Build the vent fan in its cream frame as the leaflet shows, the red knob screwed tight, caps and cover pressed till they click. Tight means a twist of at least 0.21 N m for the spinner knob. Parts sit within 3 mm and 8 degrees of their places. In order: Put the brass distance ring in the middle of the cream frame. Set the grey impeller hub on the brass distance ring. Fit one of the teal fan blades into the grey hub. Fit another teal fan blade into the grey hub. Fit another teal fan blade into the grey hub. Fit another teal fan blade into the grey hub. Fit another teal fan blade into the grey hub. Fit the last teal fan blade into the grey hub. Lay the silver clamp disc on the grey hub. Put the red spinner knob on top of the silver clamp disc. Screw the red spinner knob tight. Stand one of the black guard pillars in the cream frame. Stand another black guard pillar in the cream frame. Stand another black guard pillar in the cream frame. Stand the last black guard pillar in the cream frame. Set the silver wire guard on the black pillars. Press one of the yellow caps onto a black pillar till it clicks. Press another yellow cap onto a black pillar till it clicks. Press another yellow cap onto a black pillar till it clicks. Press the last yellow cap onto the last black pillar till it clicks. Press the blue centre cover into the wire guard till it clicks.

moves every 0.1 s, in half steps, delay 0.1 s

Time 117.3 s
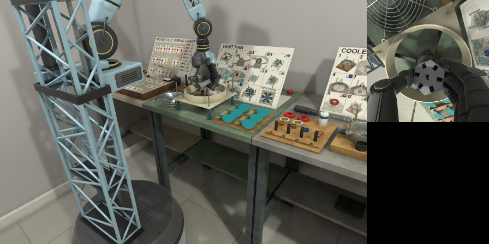C527 R521603551500600500596500529044t500465675i530532677m500532677r470532678e472429546

R501514498t500496501r500503500
R502516501t500496501r500503500
R500516500t500497500m500501500
R500514500t500499500
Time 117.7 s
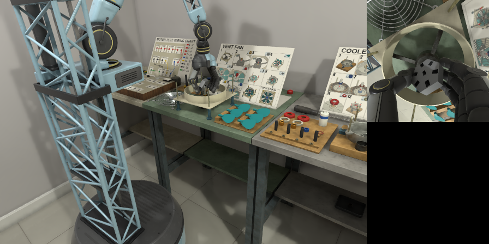C527 R521606550500600500596500529050t500461676i530535678m500535678r470535678e475431546

R500512500
R500508500t500501500
Rt500502500
R500500500
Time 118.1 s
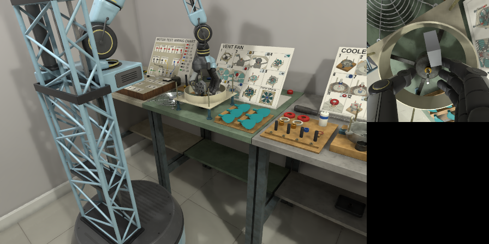C527 R522608550500600500596500529051t500460676i530535678m500535678r470535678e477432546

hold
hold
hold
hold
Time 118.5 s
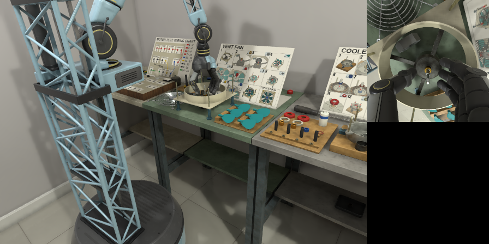C527 R522608551500600500596500529050t500462676i530535678m500535678r470535678e477432546

hold
hold
hold
R500498500t500501500i500499500
